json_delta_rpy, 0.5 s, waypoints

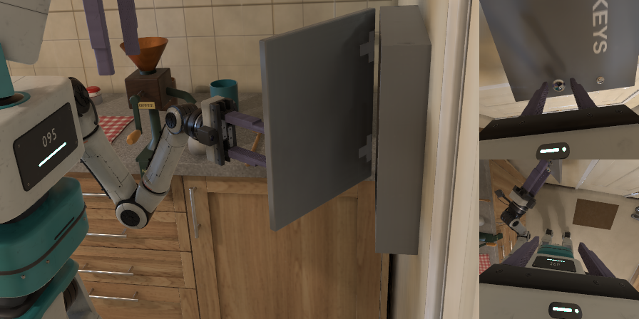R 311 1 454, 0 2 -100, 0 -100 -2, 103. L 539 92 255, 83 -56 0, 0 0 100, 57. Camera 716 -878 689, -22 88 -42, 98 21 -7

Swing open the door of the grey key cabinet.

{"right": {"position": {"x": 55.9, "y": -25.0, "z": -21.4}, "rotation": {"roll": 10.6, "pitch": -0.5, "yaw": -0.7}, "grip": 0.28}, "left": {"position": {"x": -15.2, "y": 56.7, "z": -11.9}, "rotation": {"roll": -1.6, "pitch": 6.6, "yaw": 9.7}}}
